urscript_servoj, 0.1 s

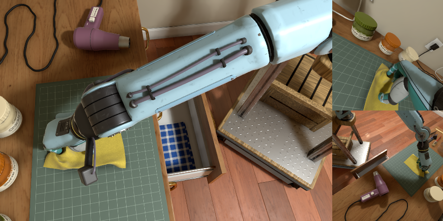R joints 26 54 -12 59 -11 34 35, 948 -526 846, 1 0 -100, 55 -84 1, 38, tips 15 10 124, 15 83 125, 6 43 74, -10 40 66, -22 39 59. Torso joints 481. Camera 973 -278 1425, -37 -21 -90, -57 82 5
servoj([0.4499, 0.9434, -0.2057, 1.0272, -0.1984, 0.5961, 0.6024])
rq_move(155)
set_thumb([0.015, 0.010, 0.124])
set_index([0.015, 0.083, 0.125])
set_middle([0.006, 0.043, 0.074])
set_ring([-0.010, 0.040, 0.066])
set_little([-0.022, 0.039, 0.059])
set_torso([0.481])

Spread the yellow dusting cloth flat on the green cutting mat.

servoj([0.4517, 0.8888, -0.1976, 1.0527, -0.1963, 0.6212, 0.5789])
set_thumb([0.015, 0.011, 0.124])
set_little([-0.021, 0.039, 0.059])
